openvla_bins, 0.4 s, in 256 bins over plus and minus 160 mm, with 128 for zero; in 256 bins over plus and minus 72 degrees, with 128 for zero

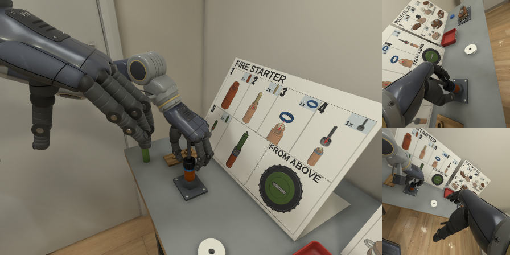R -117 9 256, 1 86 51, 98 -11 17, 96, tips 15 -12 123, 21 106 124, 4 106 125, -13 107 122, -28 104 102. L -5 80 516, 1 86 51, -86 -25 44, 37, tips 15 -21 124, 23 -73 126, 6 -73 125, -10 -40 66, -21 -39 60. Camera 421, -1 -86 -51

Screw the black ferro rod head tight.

128 128 128 128 128 128 255 128 128 128 128 128 128 128 128 128 128 128 128 128 128 128 128 128 128 127 77 97 100 128 128 128 128 128 128 128 128 128 128 128 128 128 128 128
